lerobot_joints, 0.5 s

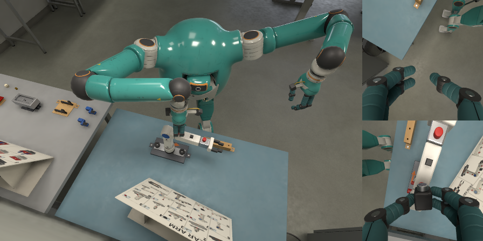R joints 116 63 -72 119 111 -94 85, 381 -123 282, -1 -4 -100, 100 -5 -1, 22, tips 0 -19 144, 12 20 146, -12 20 146. L joints 114 115 -77 128 -65 96 -133, 319 373 302, -1 -1 -100, -99 -12 1, 24, tips 0 21 145, 12 -20 147, -12 -20 146. Torso joints 443. Base. Camera 767 -138 967, -52 4 -85, 10 100 -1
{"right_j1.pos": 115.9, "right_j2.pos": 63.5, "right_j3.pos": -71.7, "right_j4.pos": 119.4, "right_j5.pos": 110.8, "right_j6.pos": -94.2, "right_j7.pos": 85.2, "right_grip.pos": 17, "right_thumb_x.pos": 0.0, "right_thumb_y.pos": -18.7, "right_thumb_z.pos": 144.2, "right_index_x.pos": 11.5, "right_index_y.pos": 20.0, "right_index_z.pos": 146.1, "right_middle_x.pos": -11.5, "right_middle_y.pos": 19.7, "right_middle_z.pos": 146.1, "left_j1.pos": 114.5, "left_j2.pos": 114.5, "left_j3.pos": -77.5, "left_j4.pos": 127.9, "left_j5.pos": -64.6, "left_j6.pos": 95.9, "left_j7.pos": -133.0, "left_grip.pos": 19, "left_thumb_x.pos": 0.0, "left_thumb_y.pos": 21.0, "left_thumb_z.pos": 145.5, "left_index_x.pos": 11.5, "left_index_y.pos": -20.2, "left_index_z.pos": 146.9, "left_middle_x.pos": -11.5, "left_middle_y.pos": -20.1, "left_middle_z.pos": 146.1, "t1.pos": 442.8, "forward.pos": 0.0, "left.pos": 0.0, "turn_left.pos": 0.0}

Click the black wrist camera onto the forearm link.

{"right_j1.pos": 117.7, "right_j2.pos": 52.6, "right_j3.pos": -75.4, "right_j4.pos": 111.2, "right_j5.pos": 108.7, "right_j6.pos": -91.9, "right_j7.pos": 106.6, "right_grip.pos": 5, "right_thumb_x.pos": 0.0, "right_thumb_y.pos": 8.9, "right_thumb_z.pos": 129.5, "right_index_x.pos": 11.5, "right_index_y.pos": -3.1, "right_index_z.pos": 136.4, "right_middle_x.pos": -11.5, "right_middle_y.pos": -3.5, "right_middle_z.pos": 136.4, "left_j1.pos": 114.4, "left_j2.pos": 114.5, "left_j3.pos": -77.5, "left_j4.pos": 127.9, "left_j5.pos": -64.6, "left_j6.pos": 95.8, "left_j7.pos": -133.0, "left_grip.pos": 19, "left_thumb_x.pos": 0.0, "left_thumb_y.pos": 21.3, "left_thumb_z.pos": 145.3, "left_index_x.pos": 11.5, "left_index_y.pos": -20.5, "left_index_z.pos": 146.6, "left_middle_x.pos": -11.5, "left_middle_y.pos": -20.7, "left_middle_z.pos": 146.3, "t1.pos": 442.8, "forward.pos": -0.1, "left.pos": 0.0, "turn_left.pos": 0.0}
